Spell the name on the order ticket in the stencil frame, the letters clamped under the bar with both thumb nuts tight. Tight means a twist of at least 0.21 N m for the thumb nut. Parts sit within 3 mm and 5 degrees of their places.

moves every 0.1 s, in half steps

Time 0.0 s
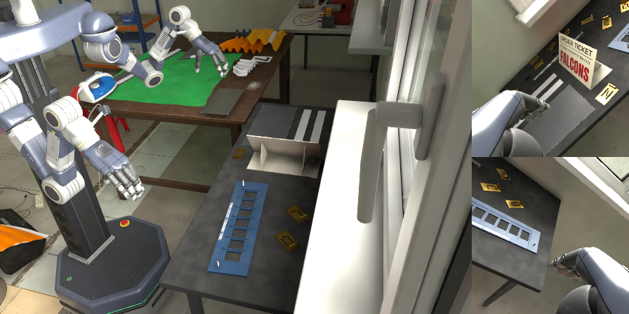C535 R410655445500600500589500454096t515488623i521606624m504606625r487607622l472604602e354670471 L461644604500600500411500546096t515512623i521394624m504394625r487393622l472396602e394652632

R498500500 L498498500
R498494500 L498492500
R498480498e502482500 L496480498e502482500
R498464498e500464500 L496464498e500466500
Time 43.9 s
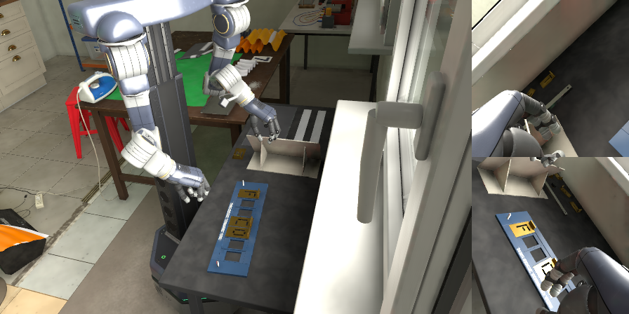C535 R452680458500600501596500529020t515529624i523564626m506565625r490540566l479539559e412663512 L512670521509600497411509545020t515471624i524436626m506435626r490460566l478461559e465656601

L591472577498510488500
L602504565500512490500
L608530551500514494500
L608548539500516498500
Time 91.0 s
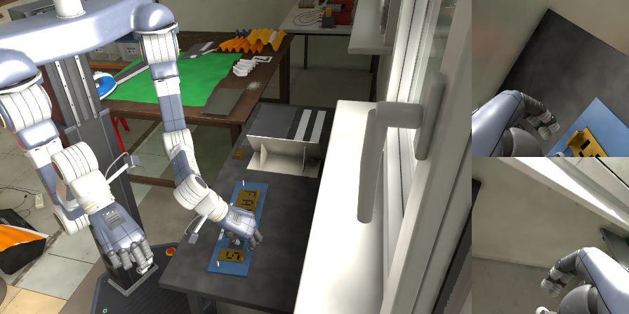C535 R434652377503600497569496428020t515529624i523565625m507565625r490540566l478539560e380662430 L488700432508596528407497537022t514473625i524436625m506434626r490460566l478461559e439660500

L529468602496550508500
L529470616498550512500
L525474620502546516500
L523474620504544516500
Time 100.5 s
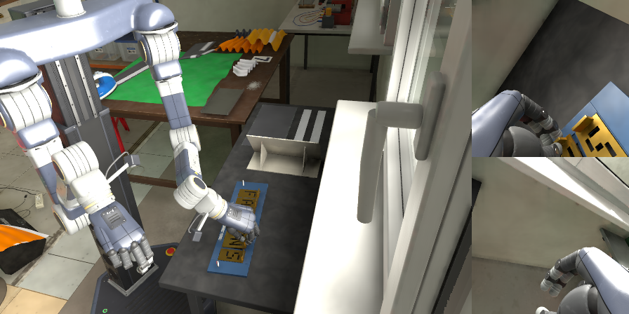C535 R434651378503600497569496428020t515529624i523565625m507565625r490540566l478539560e380662430 L488704437510596527403504524000t515461624i523446625m506447625r490457556l478458551e444661508

L496502498
L494502498496500504500
L496502502494500506500
L500504504496500508500
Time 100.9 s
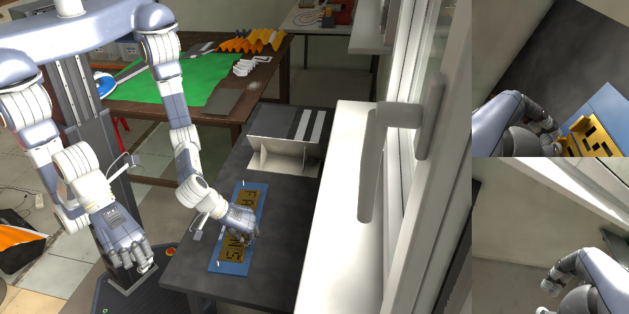C535 R434651378503600497569496428020t515529624i523565625m507565625r490540566l478539560e380662430 L488705437507597524403501524000t515460624i523446625m506446625r490457556l478458551e444661508

L500506504498498508500
L500506504498498506500
L500504504498500504500
hold
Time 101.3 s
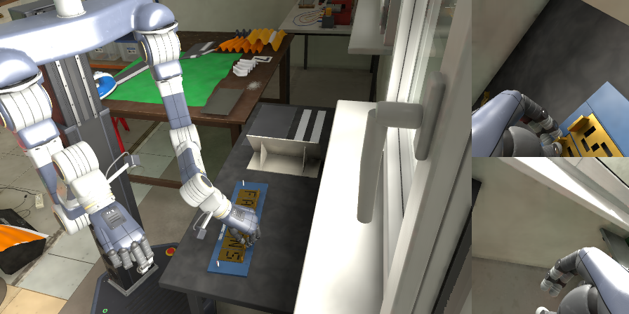C535 R434651378503600497569496428020t515529624i523565625m507565625r490540566l478539560e380662430 L488706437503597523403497523000t515460624i523446625m506446625r490457556l478458551e444661509

hold
Lt500491497i499505498m500505498
Lt500497499i500502499m500502499
Lt500501500i500499500m500499500
Lt500502500i500498500m500498500
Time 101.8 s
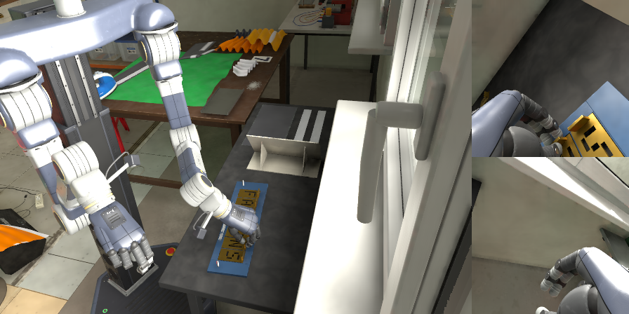C535 R434651378503600497569496428020t515529624i523565625m507565625r490540566l478539560e380662430 L488706437503597523403497523001t515461624i524445626m506445625r490457556l478458551e444661509

Lt500503500i500497500m500497500
Lt500504500i500496500m500496500
Lt500511500i500488500m500488500r500502504l501502503
Li500490500m500490500l501503504
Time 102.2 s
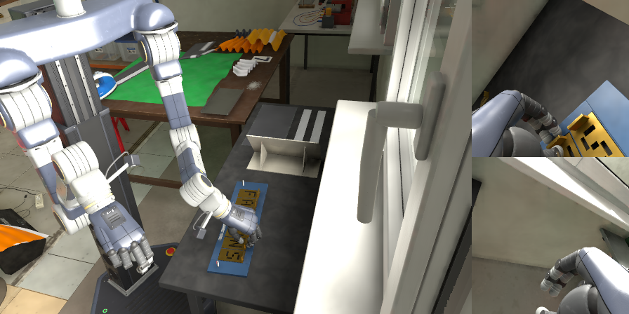C535 R434651378503600497569496428020t515529624i523565625m507565625r490540566l478539560e380662430 L488706437503597523403497523012t515466624i524439626m506439625r490457557l478458551e443661509

Lr500502507l500501504
Lt500503500r500500504l500501502
Lr500500504l500500502
hold
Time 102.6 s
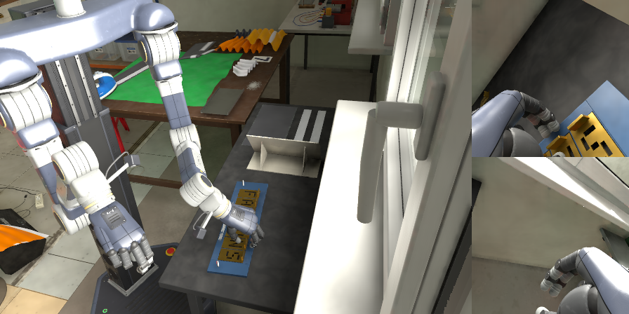C535 R434651378503600497569496428020t515529624i523565625m507565625r490540566l478539560e380662430 L488706437503597523403497523026t515474624i524432626m506432625r490459564l478460556e444661509

Lr500500502l500500502
Lr500500502
Ll500500502
Lr500501501
L500494502
L500476506l501500501
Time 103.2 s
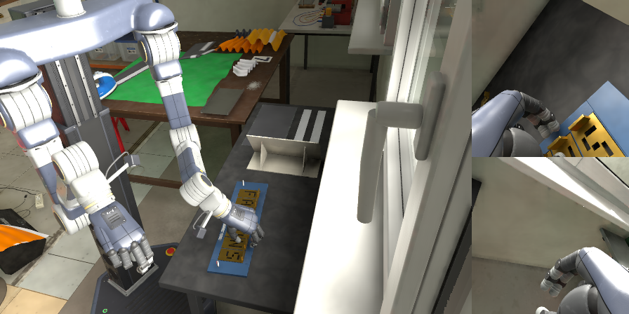C535 R434651378503600497569496428020t515529624i523565625m507565625r490540566l478539560e380662430 L488705437503597523403497523026t515474624i524432626m506432625r490460566l478460559e444661509

L504456516
L518454554498502500500
L535460594496506500500
L549462612496504500500
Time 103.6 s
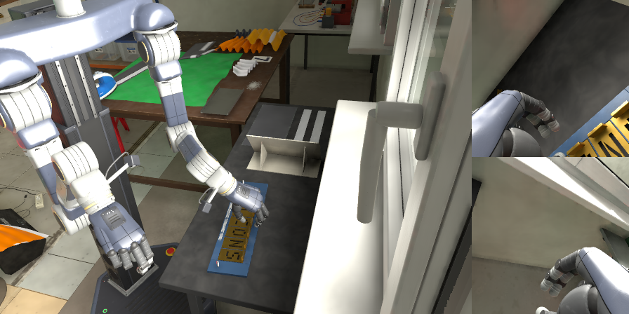C535 R434651378503600497569496428020t515529624i523565625m507565625r490540566l478539560e380662430 L494696451503598521403497526027t515474624i524432626m506432625r490460566l479460559e439663517

L557460614496500498500
L561458608496498496500
L565456604496498496500
L567452600496496496500
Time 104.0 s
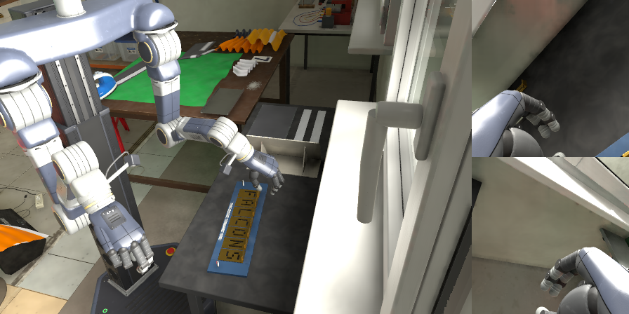C535 R434651378503600497569496428020t515529624i523565625m507565625r490540566l478539560e380662430 L508686475505598517403500525027t515474624i524432626m506432625r490460566l479460559e431663526

L569448600496496496500
L571450600496498498500
L573452600496500500500
L573454602494502500500
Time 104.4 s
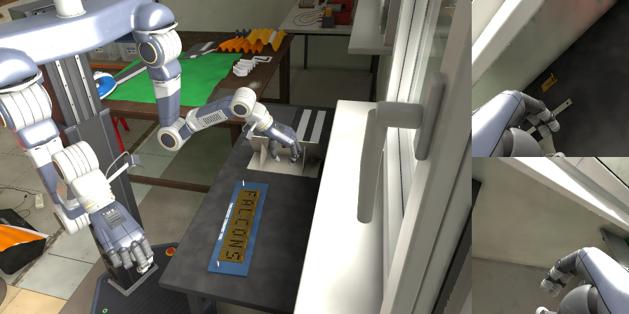C535 R434651378503600497569496428020t515529624i523565625m507565625r490540566l478539560e380662430 L525675496505599513403502523027t515474624i524432626m506432625r490460566l479460559e433663522

L573458604494504502500
L571466608494504502500
L569476612494504502500
L563494616494502502500
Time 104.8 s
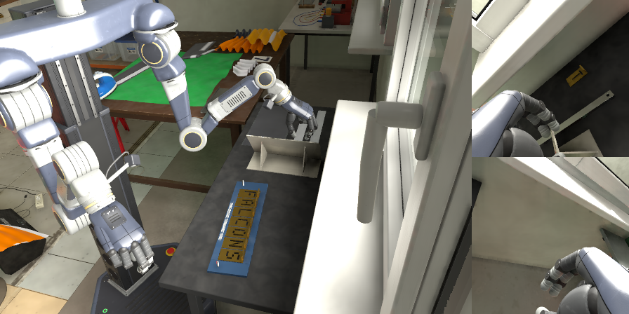C535 R434651378503600497569496428020t515529624i523565625m507565625r490540566l478539560e380662430 L541669520503600508403501526027t515474624i524432626m506432625r490460566l479460559e449661517

L557514614494500502500
L561542596494500500500
L568566572494502498500
L576586538496502500500
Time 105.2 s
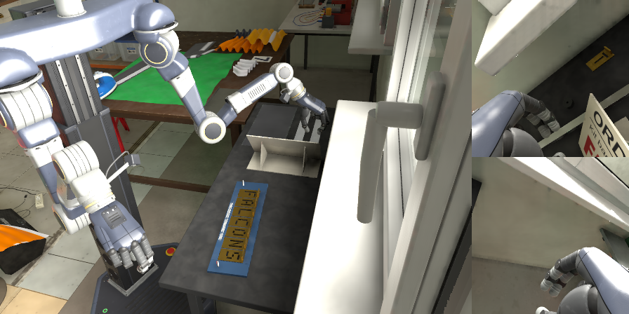C535 R434651378503600497569496428020t515529624i523565625m507565625r490540566l478539560e380662430 L556680539502600502404501527027t515474624i524432626m506432625r490460566l479460559e463657519

L582594507498504502500
L578586487498506502500
L564572480498506500500
L540556482
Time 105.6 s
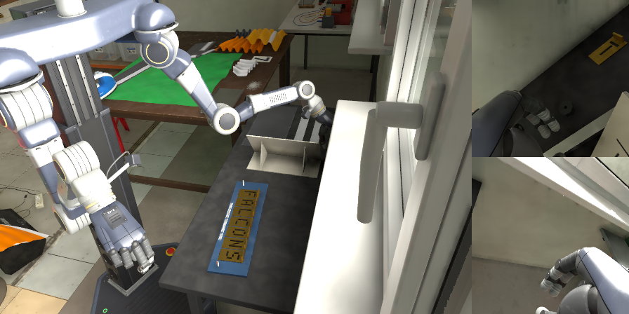C535 R435651378503600497569496428020t515529624i523565625m507565625r490540566l478539560e380662430 L571698537500600500405500531027t515474624i524432626m506432625r490460566l479460559e475651522

L520542488502502498500
L506524492
hold
L498500498500500500500
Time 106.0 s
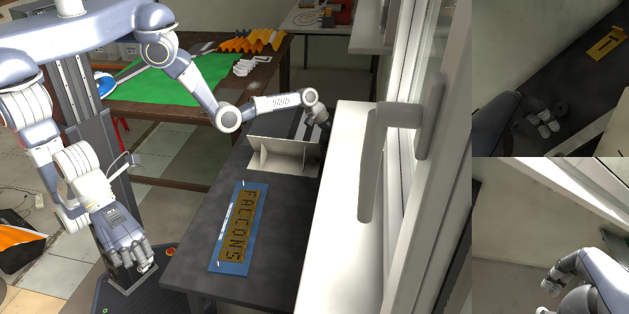C535 R435651378503600497569496428020t515529624i523565625m507565625r490540566l478539560e380662430 L573703536500600500405500531027t515474624i524432626m506432625r490460566l479460559e477650522

hold
hold
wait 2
L496496498
L496496496
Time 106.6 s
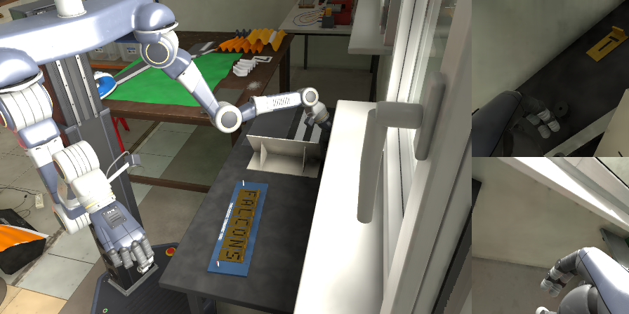C535 R435651378503600497569496428020t515529624i523565625m507565625r490540566l478539560e380662430 L573703536500600500405500531027t515474624i524432626m506432625r490460566l479460559e477650522

hold
hold
hold
L494512502
L490526504
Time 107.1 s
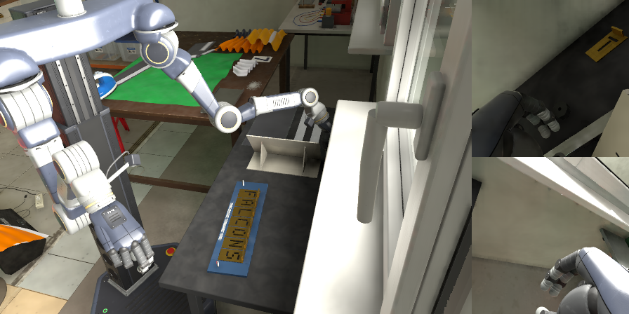C535 R435651378503600497569496428020t515529624i523565625m507565625r490540566l478539560e380662430 L573704536500600500405500531027t515474624i524432626m506432625r490460566l479460559e476650522

L490526504
L494518502
L496514500
L496510498
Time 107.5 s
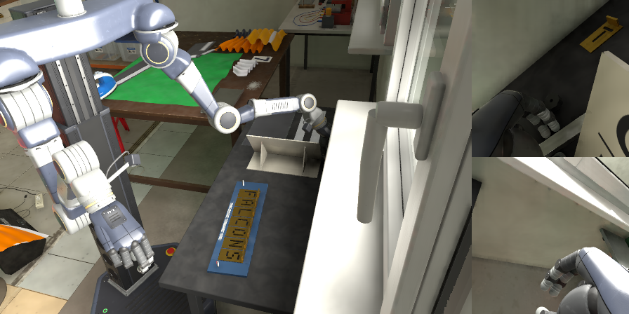C535 R435651378503600497569496428020t515529624i523565625m507565625r490540566l478539560e380662430 L572709536500600500405500531027t515474624i524432626m506432625r490460566l479460559e475651522

L498504500
hold
hold
Lt500496500i500505500m500505500
hold
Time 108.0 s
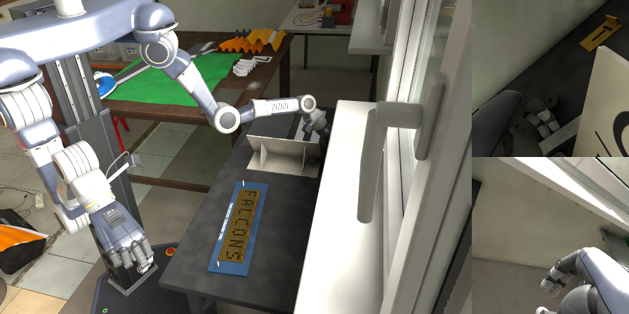C535 R434651378503600497569496428020t515529624i523565625m507565625r490540566l478539560e380662430 L572709536500600500405500531025t515473624i524433626m506433625r490460566l479460559e475651522

L496498500i500506500m500505500
L496496500t500497501i500506500m501500500
L496488500i500506500m500499500
L498476498t500496500i500501500m500499500
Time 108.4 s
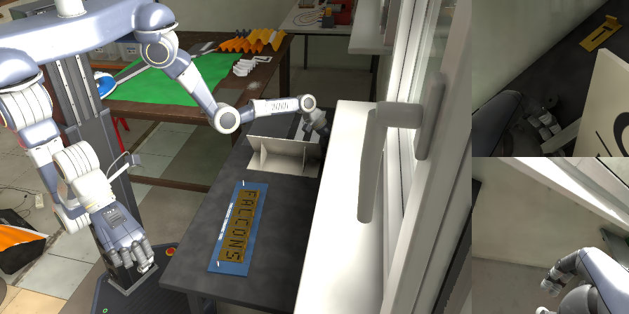C535 R435651378503600497569496428020t515529624i523565625m507565625r490540566l478539560e380662430 L572709536500600500405500531017t515470625i524439626m507436625r490460566l479460559e475651522

L498470498t500496499i499504499m500503500
L496470498t501490497i499507498m500507498r500499498l500500499
L496478498t501491497r500500497l500500497
L498488500t500499500i500503500m500502500r500500501l500501501
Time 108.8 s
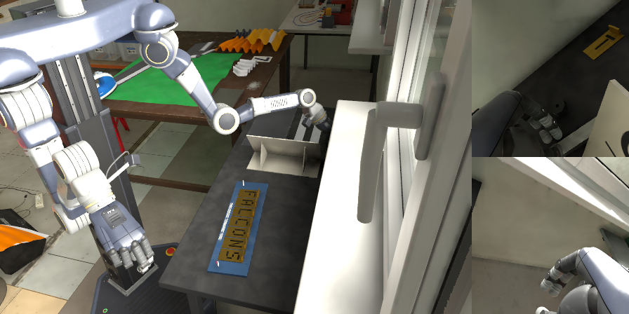C535 R435651378503600497569496428020t515529624i523565625m507565625r490540566l478539560e380662430 L571703536500600500405500531002t516461623i523445624m506442624r490460564l479460558e475651522

L498496500t499502502i500502501m500502501r500500502
Lt499502502i500503501m500502501l500500502
Lt499498501i500504500m500504501
Lt500495500m500504500
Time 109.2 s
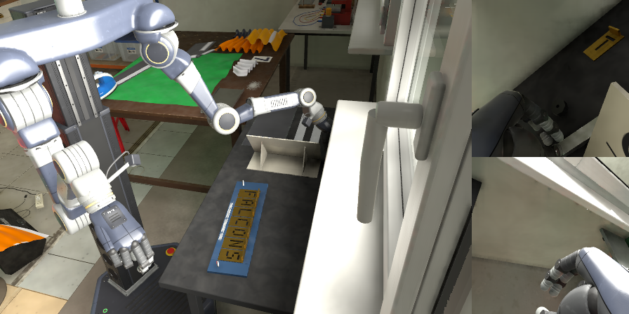C535 R435651378503600497569496428020t515529624i523565625m507565625r490540566l478539560e380662430 L571703536500600500405500531001t515462624i524448626m506444625r490460566l479461560e475651522

Lt500509500i500485501m500492500
Lt500514500i501483501m500487500
Lt500513500i500484500
Li500494499
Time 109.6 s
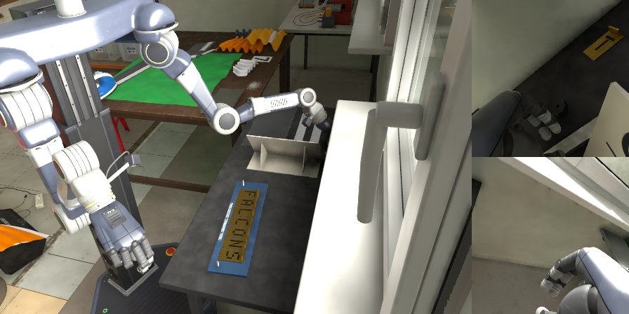C535 R435651378503600497569496428020t515529624i523565625m507565625r490540566l478539560e380662430 L571703536500600500405500531023t515472625i524433626m506434625r490460566l479461560e475651522

hold
hold
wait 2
L498500502
L496500502500498498500
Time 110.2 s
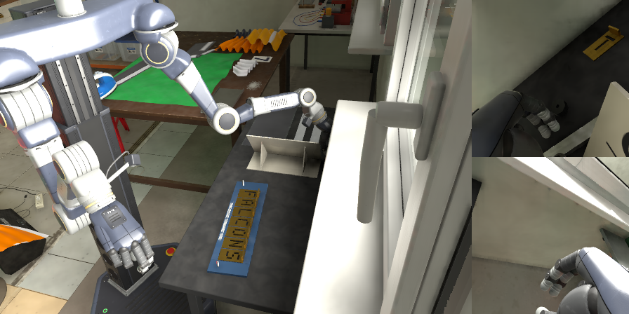C535 R435651378503600497569496428020t515529624i523565625m507565625r490540566l478539560e380662430 L571703536500600500405500531027t515474625i524432625m506432626r490460566l479461560e475651522

L496504502
L496514502500498500500
L498518502
L498516500
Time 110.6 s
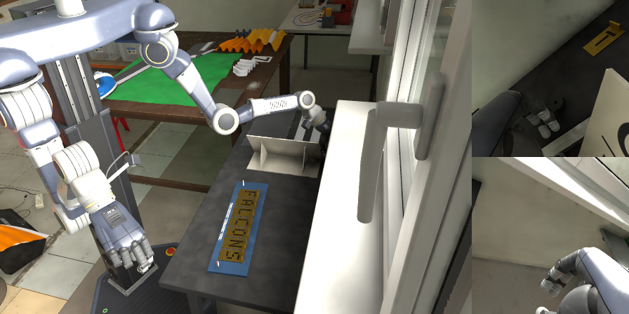C535 R435651378503600497569496428020t515529624i523565625m507565625r490540566l478539560e380662430 L571706536500600500405500530027t515474625i524432625m506432626r490460566l479461560e474652522

L498514500
L498512500
L498506500
hold
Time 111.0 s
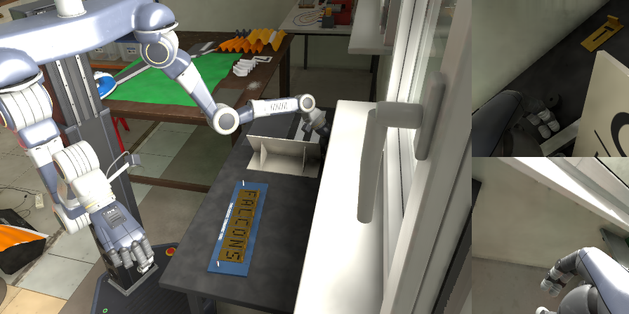C535 R435651378503600497569496428020t515529624i523565625m507565625r490540566l478539560e380662430 L571709536500600500405500530027t515474625i524432625m506432626r490460566l479461560e474651522

hold
L498500498t500495500i500504500m500505500
Lt500494500i500505500
L496500498t500494500i500505500m500506500
Lt500495500i500505500m500506500
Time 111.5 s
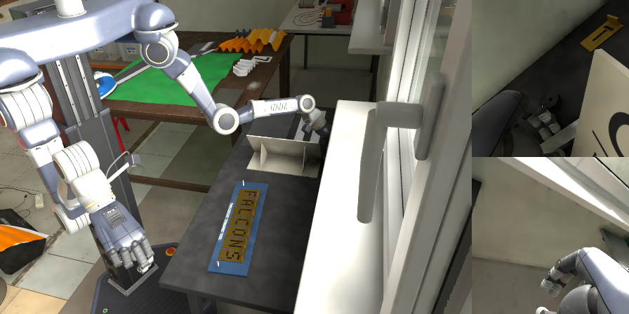C535 R435651378503600497569496428020t515529624i523565625m507565625r490540566l478539560e380662430 L571709536500600500405500530017t515469625i524436625m506437626r490460566l479461560e474652522

Lt500495500i500505500m500501500
Lt500500499i500506500m500500499
Lt501491497i499504498m500506497r500500499l500500499
Lt501483494i498507497m499510496r500500497l500500497
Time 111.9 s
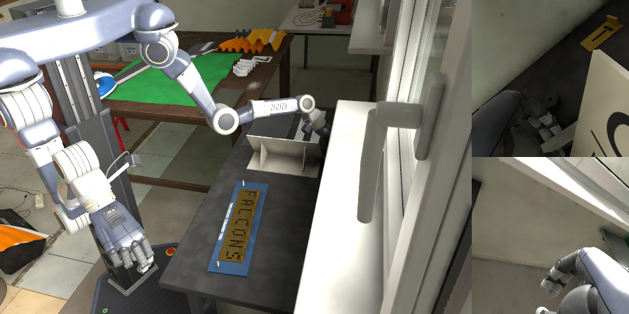C535 R435651378503600497569496428020t515529624i523565625m507565625r490540566l478539560e380662430 L571709536500600500405500530015t515469624i524439626m507439625r490460566l479461559e474652522

Lt502475491i498510496m499512495l501500497
Lr500500497
Lr500500497l501499498
L500494500i498510496l501500498
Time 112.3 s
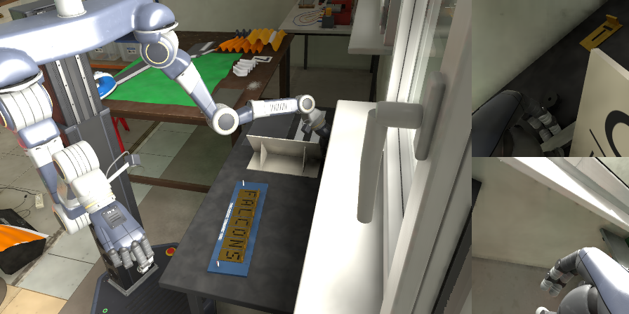C535 R435651378503600497569496428020t515529624i523565625m507565625r490540566l478539560e380662430 L571709536500600500405500530012t515467624i524439625m506440625r490460562l479460556e474652522

L500490500r500500497l500500498
L500482498r500500497l500500498
L498474498
L496468498r499499497l500499498
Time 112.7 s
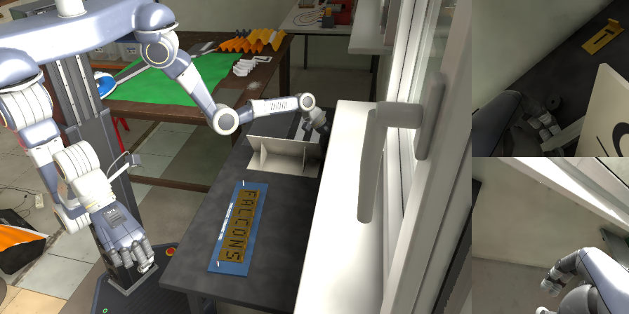C535 R435651378503600497569496428020t515529624i523565625m507565625r490540566l478539560e380662430 L571706536500600500405500530012t515467624i523439625m506439625r491460559l479460554e474652522

L496468500
L496474500
L498482500r500499499l500499499
hold
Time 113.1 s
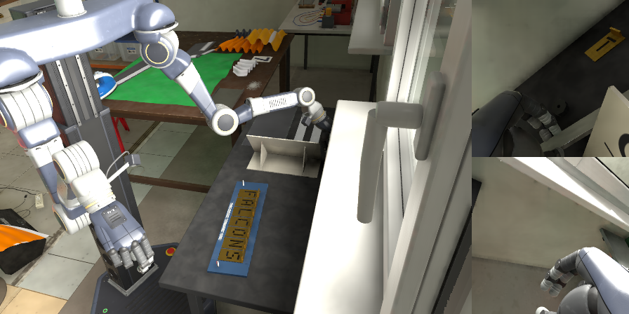C535 R435651378503600497569496428020t515529624i523565625m507565625r490540566l478539560e380662430 L571702536500600500405500530012t515467624i523439625m506440625r490459557l478459552e474652521

hold
L498496500r500499499
hold
L498496502
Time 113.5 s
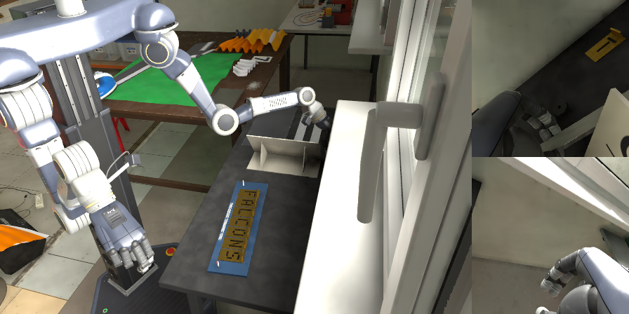C535 R435651378503600497569496428020t515529624i523565625m507565625r490540566l478539560e380662430 L571701536500600500405500530012t515467624i523439625m506440625r490458556l478458551e474652521

L500500510
L504506518
L506512526
L506520532
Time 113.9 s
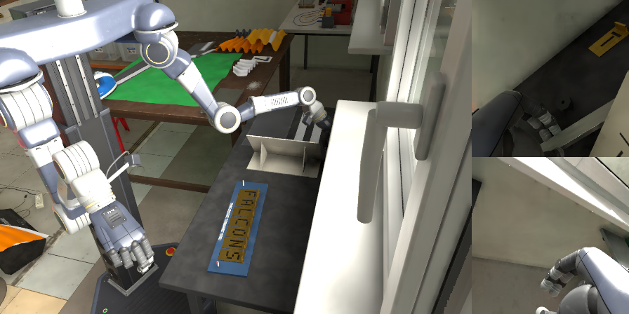C535 R435651378503600497569496428020t515529624i523565625m507565625r490540566l478539560e380662430 L572703540500600500405500530012t515467624i523439625m506440625r490458556l478458551e476650523

L508522530
L506522522
L502514512
L498508506
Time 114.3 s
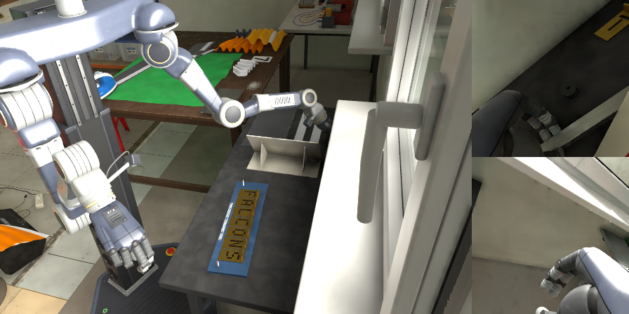C535 R435651378503600497569496428020t515529624i523565625m507565625r490540566l478539560e380662430 L574709545500600500405500530012t515467624i523439625m506439625r490458556l478458551e479648526

L500500502
hold
hold
L498498500t502483494i499508497m500509496
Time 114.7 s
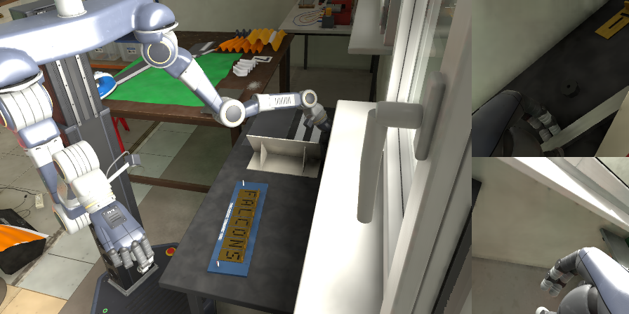C535 R435651378503600497569496428020t515529624i523565625m507565625r490540566l478539560e380662430 L574709545500600500405500530012t515467624i523440625m506439625r490458556l478458551e479648527

Lt501494498i500503499m500503499
Lt500501500i500499500m500499500
Lt500502500i500498500m500498500
Lt500503500i500496500m500497500
Lt500503500i500496500m500496500
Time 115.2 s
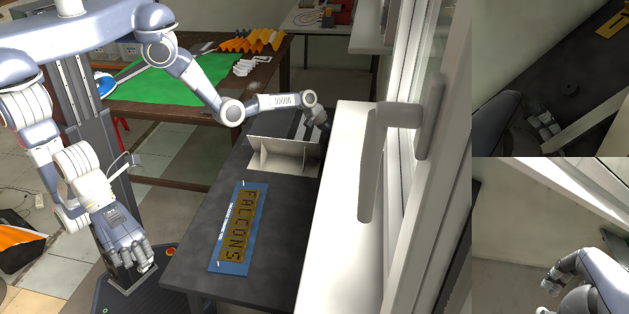C535 R435651378503600497569496428020t515529624i523565625m507565625r490540566l478539560e380662430 L574709545500600500405500530018t515470624i524437625m507437625r490458556l478458551e479648527

Lt500505500i500495500m500494500r500500503l500501501
Lm500496500r500501504l501502505
Lr500500505l500501504
Lr500501504l500501503
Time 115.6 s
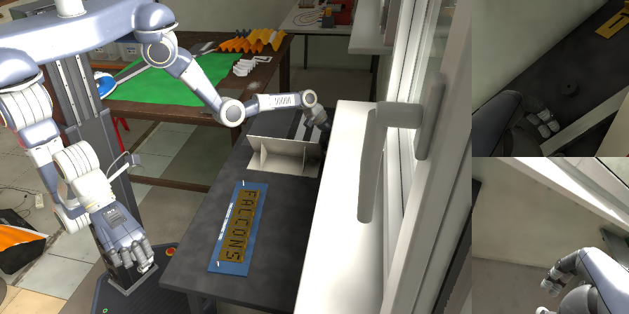C535 R435651378503600497569496428020t515529624i523565625m507565625r490540566l478539560e380662430 L574709545500600500405500530027t515475624i524432625m507432625r490458560l479460555e479648527

Lr500500503l500500502
hold
L496498498r500500502l500500502
L494498492r500500502
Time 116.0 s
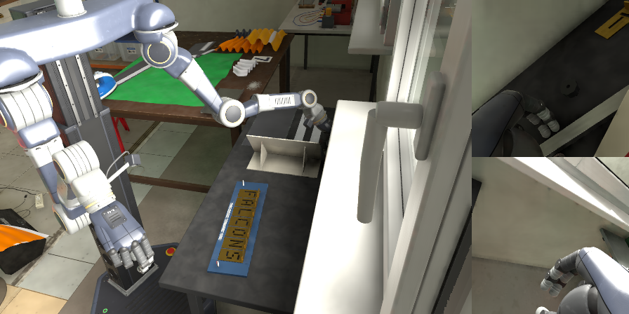C535 R435651378503600497569496428020t515529624i523565625m507565625r490540566l478539560e380662430 L574709545500600500405500530028t515475624i524432625m507432625r490459564l478460558e479648526

L494498486l500500502
L492498482r500501501l501500501
L492498480r500501501l501500501
L492498482
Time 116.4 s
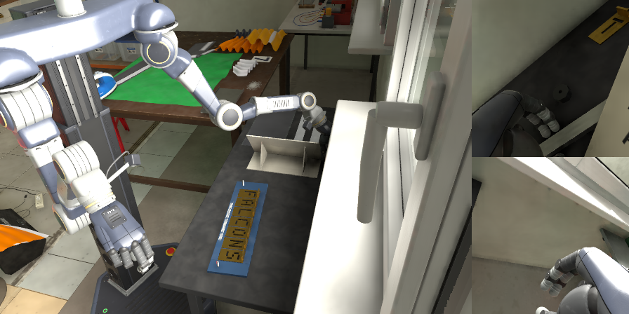C535 R435651378503600497569496428020t515529624i523565625m507565625r490540566l478539560e380662430 L573709541500600500405500530028t515475624i524432625m507432625r490459565l479460559e477650524

L494498486
Lr500500501
L498498498
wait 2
Lt500495500i500503501m500505500
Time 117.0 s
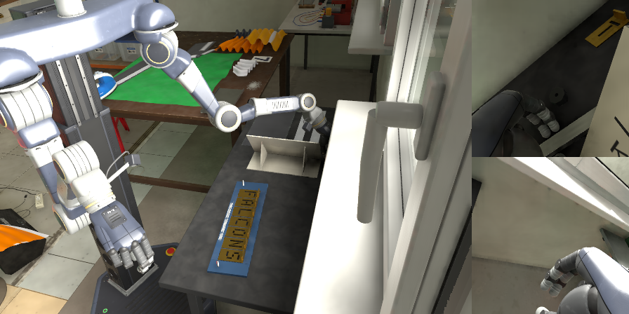C535 R435651378503600497569496428020t515529624i523565625m507565625r490540566l478539560e380662430 L572709539500600500405500530028t515475624i524432625m507432625r490460566l479460559e476650524

hold
Lt500495500i500504500m500505500
Lt500496500i500507500m500505500
Lt500496500m500505500
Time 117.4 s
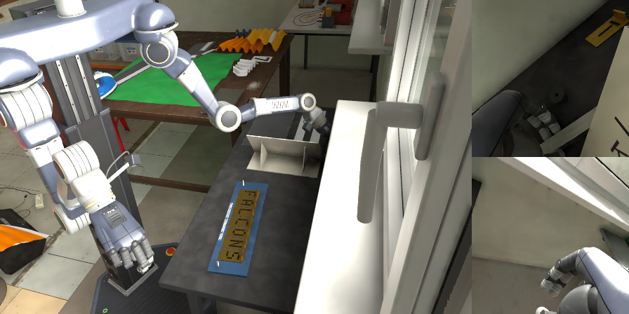C535 R435651378503600497569496428020t515529624i523565625m507565625r490540566l478539560e380662430 L572709539500600500405500530017t515469624i524437626m507438626r490460566l479460559e476650524

Lt500496500i500506500m500501500
Lt500496499i499502499m500502499
Lt501489497i499505498m499505498r500500498l500500498
L496496500t502483494i498508497m499508496r500500497
L496492502t502483494i499509497m499509496l501500497
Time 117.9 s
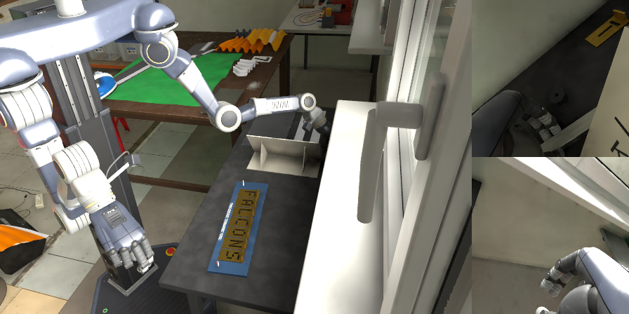C535 R435651378503600497569496428020t515529624i523565625m507565625r490540566l478539560e380662430 L572709539500600500405500530013t515468624i524439626m506439626r490460564l479460558e476650524

L498482502t502482494i498510497m500510496r500500497
L500472500r500500497l501499498
L498464498l500500498
L498456498r500500497l500500498
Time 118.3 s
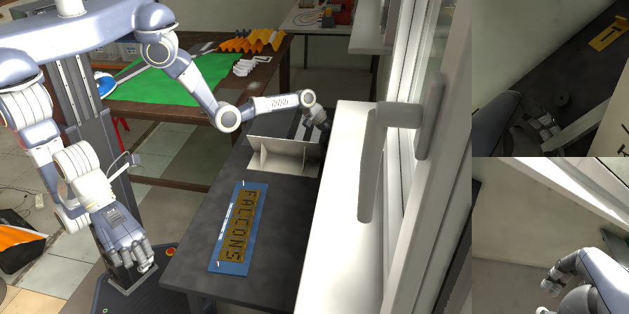C535 R435651378503600497569496428020t515529624i523565625m507565625r490540566l478539560e380662430 L572706540500600500405500530013t515467624i523440626m507440626r490460562l479460555e476651523

L498464498e506498490
L498480500r500500497l500499498
hold
hold
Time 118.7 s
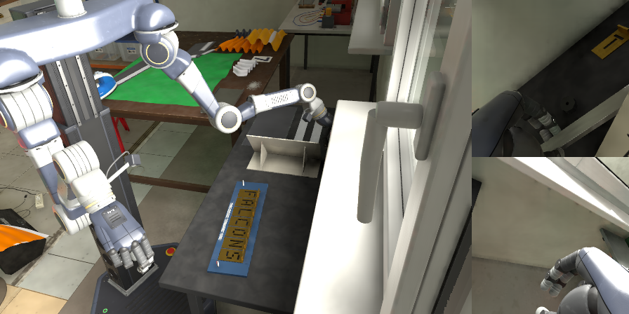C535 R435651378503600497569496428020t515529624i523565625m507565625r490540566l478539560e380662429 L572700539500600500405500530013t515468624i523440626m507440626r491460558l479459553e476650522

Lt501483494r499499498l500499498
L496488504500496500500
L496472516498486500500
L494454526498476500500r500498499
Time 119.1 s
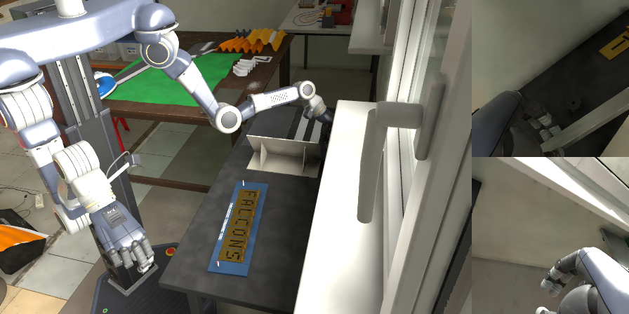C535 R435651378503600497569496428020t515529624i523565625m507565625r490540566l478539560e380662429 L572696542500600499403500523013t515468624i523440626m507440626r490459556l478458551e476651522

L490436536500468502500
L480424536500466504500
L472418530498466502500
L462420514498468500500
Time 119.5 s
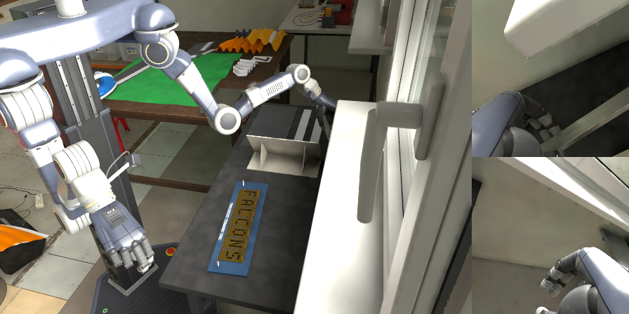C535 R435651378503600497569496428020t515529624i523565625m507565625r490540566l478539560e380662429 L567680549499600498400499497013t515468624i523440626m507440626r490457556l478458551e475651520

L448424494498474500500
L436436472498482502500
L428450458
L424464446500500500500
